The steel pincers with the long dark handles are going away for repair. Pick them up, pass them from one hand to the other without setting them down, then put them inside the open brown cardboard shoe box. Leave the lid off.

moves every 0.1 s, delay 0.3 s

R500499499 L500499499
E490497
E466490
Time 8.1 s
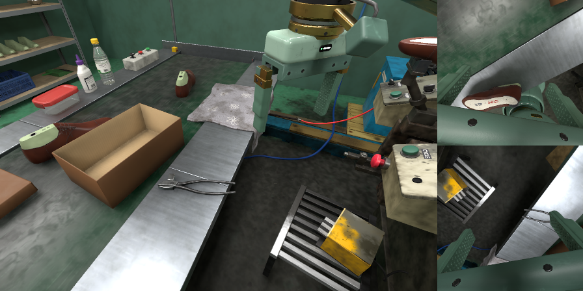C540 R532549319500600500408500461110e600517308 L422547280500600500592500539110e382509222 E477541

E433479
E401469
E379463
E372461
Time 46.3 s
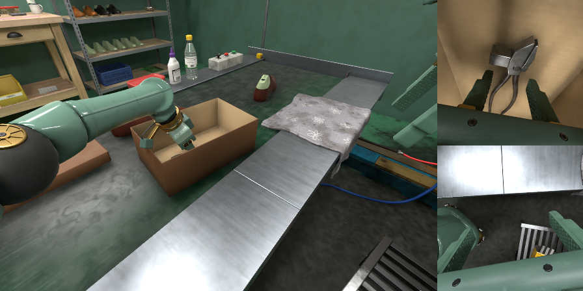C537 R571542317472594518554500584108e627535266 L484602373531592522443500582050e442541293 E497537

L499465497
L499465496
L498467496
L497469496e498480496
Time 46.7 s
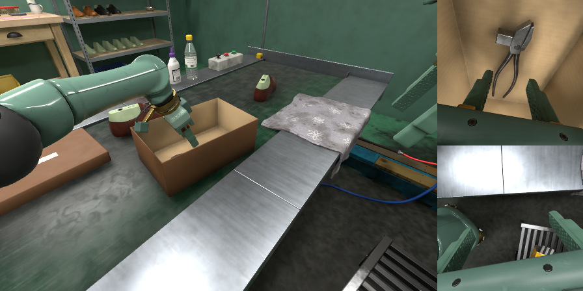C537 R571542317472594518554500584108e627535266 L483589373531592522443499582050e440534293 E497537

L497469494500501500503
L496472493500503501500
L495475492499506501509
L494478490499507502500
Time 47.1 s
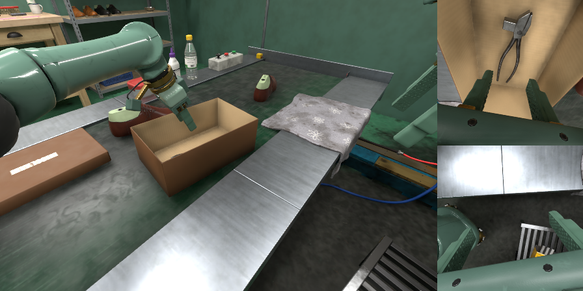C537 R571542317472594518554500584108e627535266 L483574371531592522443499582050e439525291 E497537

L493480488499507502508
L491481485499507502500
L489482483499508502508
L488483482499508502500
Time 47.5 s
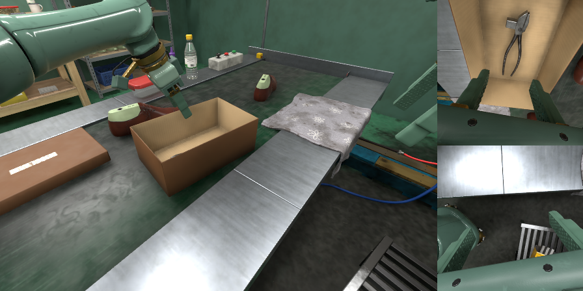C537 R571542317472594518554500584108e627534266 L480563368531593519449499586060e437519290 E497537

L488485481499507502508
L486487479499507502500
L484488476498507502507
L483489473498507502500
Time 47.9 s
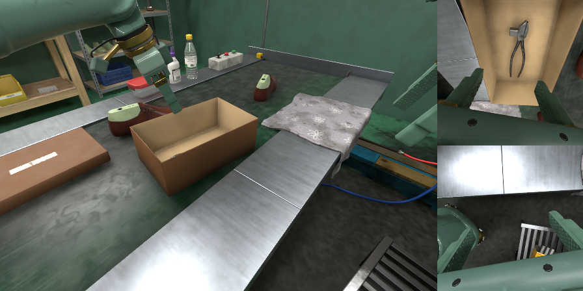C537 R571542317472594518554500584108e627535266 L476555361530594515459498591076e430514287 E497537

L481490471499508502508
L480491469499508502500e471489482
L479493467498507502506
L480495467498506502500
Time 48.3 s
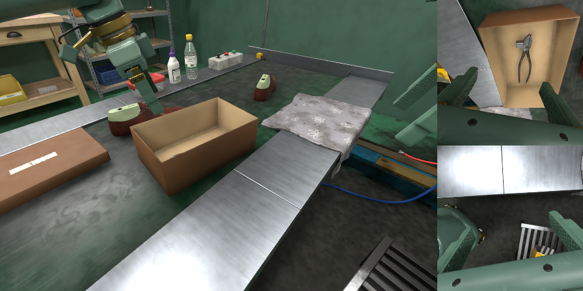C537 R571542317472594518554500584108e627535266 L469550351528595511469499595091e420509282 E497537

L481496469498506501504
L483496472499505501500
L485497476499504501500
L489498481
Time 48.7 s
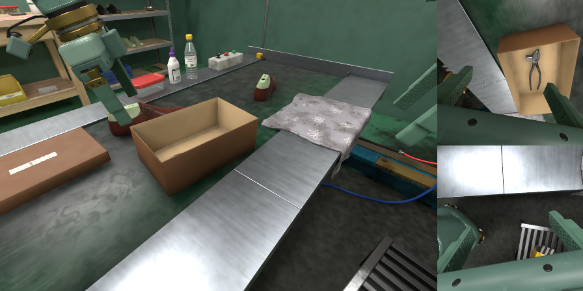C537 R571542317472594518554500584108e627534266 L460547337526596507480498598105e406505274 E497537

L493499486499502501500
L496500492
hold
hold
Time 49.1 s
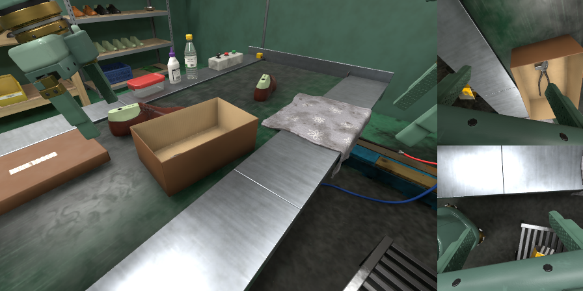C537 R571542317472594518554500584108e627534266 L454546327526597505485499599109e397505267 E497537

hold
hold
hold
hold
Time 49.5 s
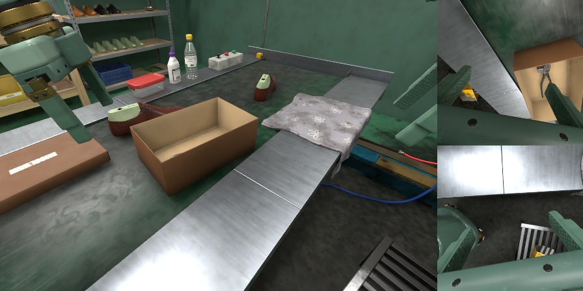C537 R571542317472594518554500584108e627534266 L453546325525597504487499599109e396505266 E497537

hold
hold
hold
hold
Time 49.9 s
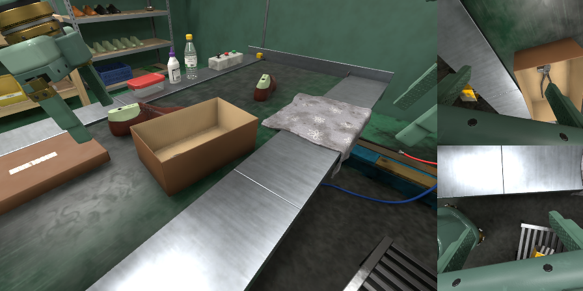C537 R571542317472594518554500584108e627534266 L453546325525597504487500599109e396505266 E497537

hold
hold
hold
hold
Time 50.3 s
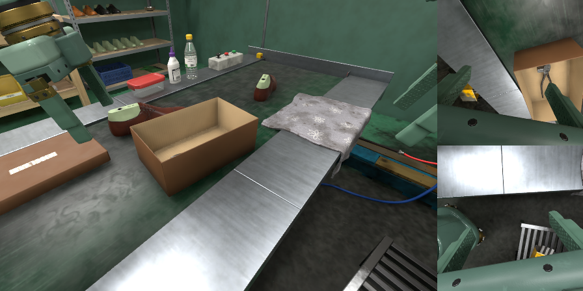C537 R571542317472594518554500584108e627534266 L453546325525597504487500599109e396505266 E497537

done
